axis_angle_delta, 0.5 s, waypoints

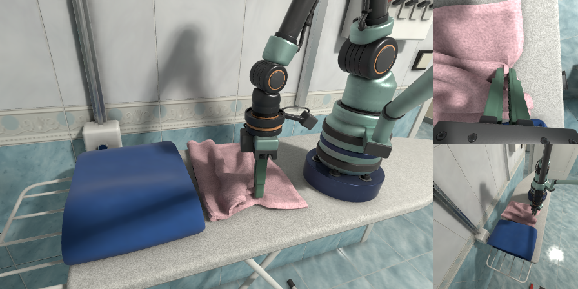R 157 186 918, -5 -5 -100, -44 90 -3, 7. Camera 69 610 1244, 36 -81 -47, -90 -43 5

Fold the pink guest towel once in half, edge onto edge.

position: -1.4 -1.6 4.3; rotation: -0.47 0.53 0.71 6.2; gripper: 0.6
